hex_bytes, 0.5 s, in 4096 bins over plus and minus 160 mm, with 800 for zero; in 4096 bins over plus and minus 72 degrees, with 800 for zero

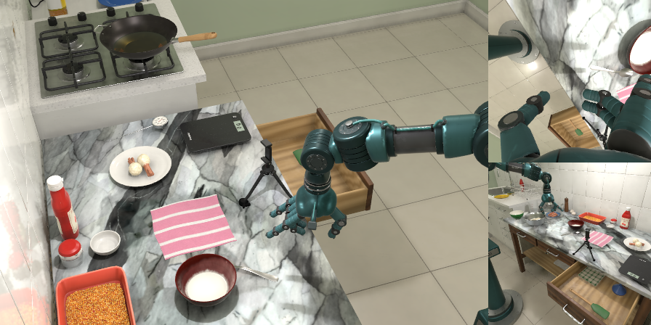R 133 1084 1011, 0 100 0, -99 0 16, 52, tips 0 -43 141, 35 103 129, 12 28 131, -12 28 131, -35 103 129. Camera 2106, -2 65 76, 100 3 0

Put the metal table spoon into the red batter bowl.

790B76A647F7809D42BD18008827B7800800800800800800800800800800800800
